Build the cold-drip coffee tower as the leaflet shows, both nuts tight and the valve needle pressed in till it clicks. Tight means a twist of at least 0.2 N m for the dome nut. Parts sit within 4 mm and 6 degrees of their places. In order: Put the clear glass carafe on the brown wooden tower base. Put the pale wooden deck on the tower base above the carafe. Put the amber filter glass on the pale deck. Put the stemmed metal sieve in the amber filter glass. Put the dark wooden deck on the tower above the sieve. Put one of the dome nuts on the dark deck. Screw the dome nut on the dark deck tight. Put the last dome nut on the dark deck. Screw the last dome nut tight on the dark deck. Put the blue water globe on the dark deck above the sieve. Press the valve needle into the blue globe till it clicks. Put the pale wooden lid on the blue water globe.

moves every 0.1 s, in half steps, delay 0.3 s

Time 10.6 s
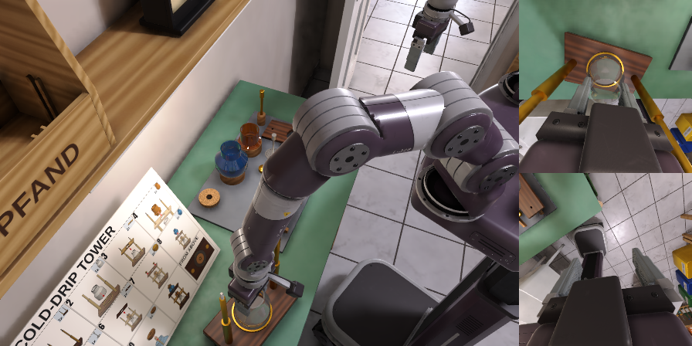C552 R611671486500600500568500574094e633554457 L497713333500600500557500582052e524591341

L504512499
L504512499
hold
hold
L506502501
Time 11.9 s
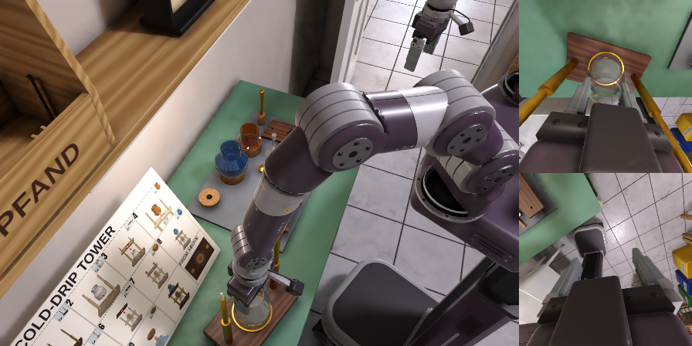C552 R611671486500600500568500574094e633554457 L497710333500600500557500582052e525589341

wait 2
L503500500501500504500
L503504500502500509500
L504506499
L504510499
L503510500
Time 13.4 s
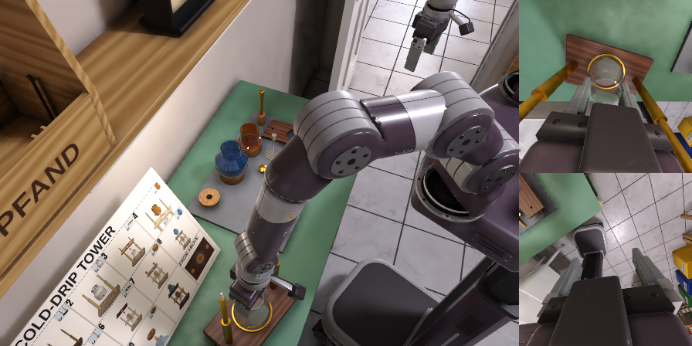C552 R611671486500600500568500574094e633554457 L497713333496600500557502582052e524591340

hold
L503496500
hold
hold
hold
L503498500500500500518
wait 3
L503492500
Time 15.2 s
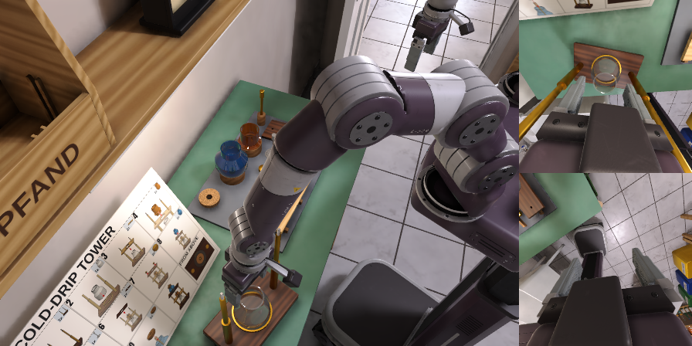C552 R611671486500600500568500574094e633554457 L494698336496600500566503575086e529581343

L487516574500534500500
L498522571502536499500
L504526569502536499500
L506526569500534500500
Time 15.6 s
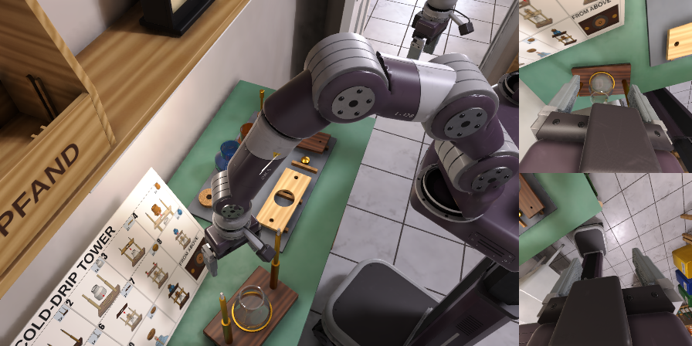C552 R611671486500600500568500574094e633554457 L487696349497600499582503558090e527580353

L511524568501534502500
L519520569503536500500
L535516564502536499500
L548512557500534497500
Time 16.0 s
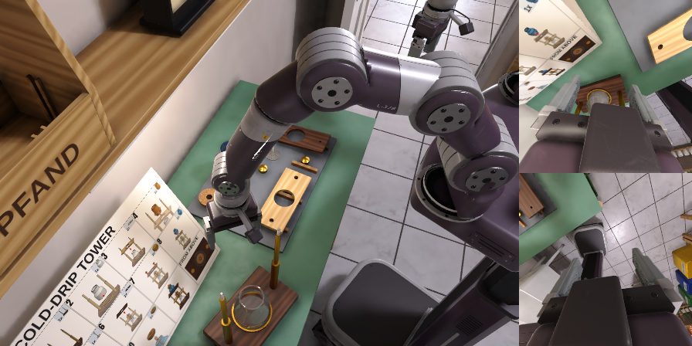C552 R611671486500600500568500574094e633554457 L487702366498600500595502531090e524584363

L554514552500534497500
L556520550500534497500
L553524550499534496500
L550528550499534496500
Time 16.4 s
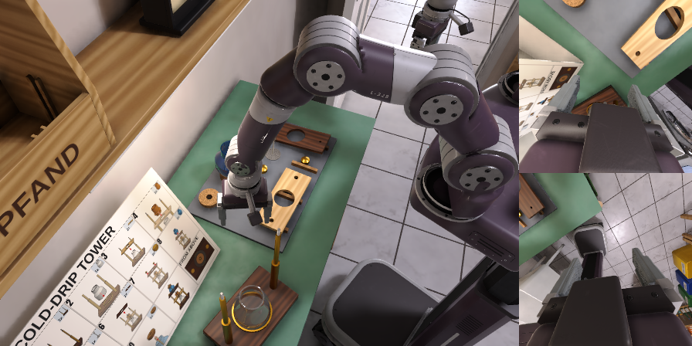C552 R611671486500600500568500574094e633554457 L494706380499600500600501504090e525586372

L550532553502534499500
L549536555503534500500
L544536549503530500500
L536536543502524503500
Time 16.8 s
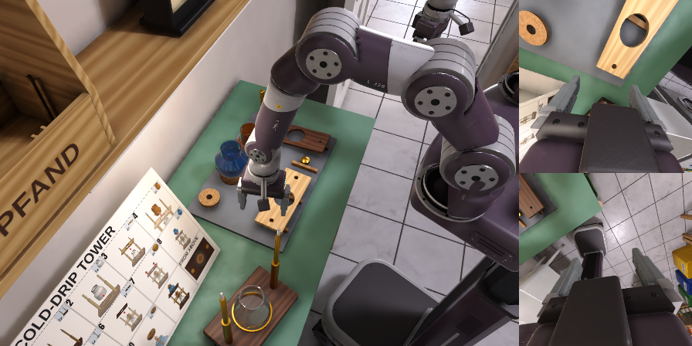C552 R611671486500600500568500574094e633554457 L505712392502600499597498477090e527588382

L527534527502516503500
L514530512503510500500
L507522502
L503514500
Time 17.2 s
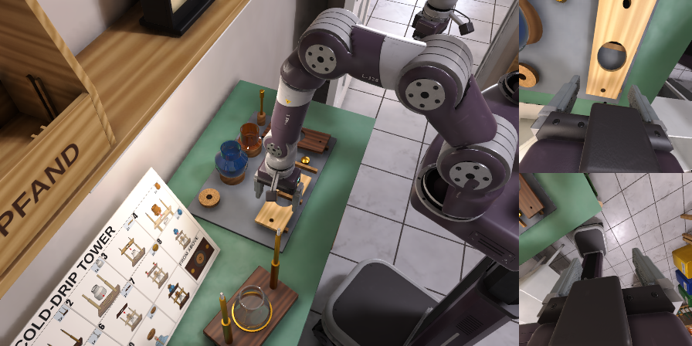C552 R611671486500600500568500574094e633554457 L514720402500600499590500457090e529595393

L500510500
L500506500
hold
hold
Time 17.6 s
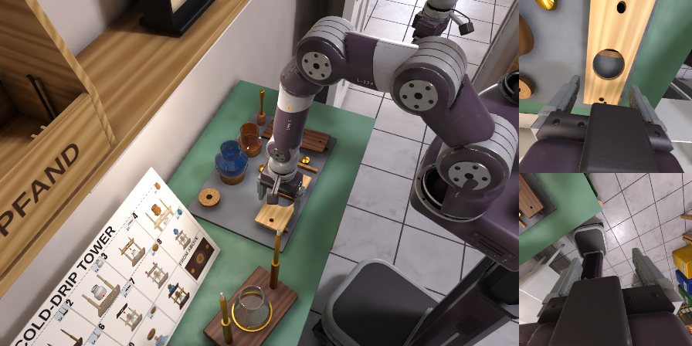C552 R611671486500600500568500574094e633554457 L515725403501600500589500455090e529599395

hold
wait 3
L503512498498502501500
L503526498
L503524498
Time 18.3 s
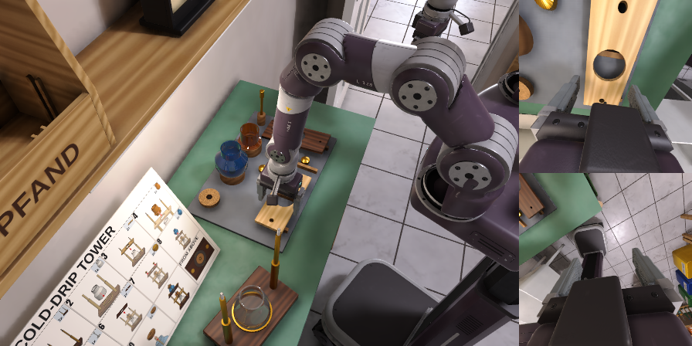C552 R611671486500600500568500574094e633554457 L515726403500600500589500455090e529600395

L502514499
hold
L503500498
L503498498501500502481
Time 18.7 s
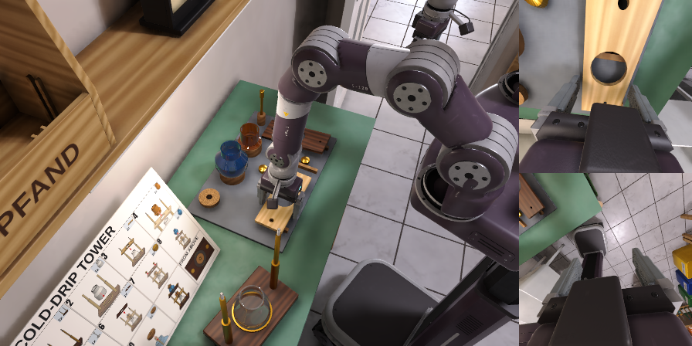C552 R611671486500600500568500574094e633554457 L515730403500600500589500454090e528604396

L502498499
hold
hold
hold
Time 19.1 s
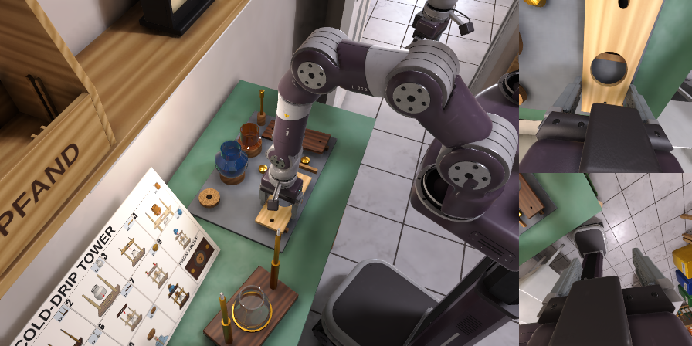C552 R611671486500600500568500574094e633554457 L515731403500600500589500454079e528605396

hold
L500474500
L499448496
L491432479498500497500
L481424464498500494500
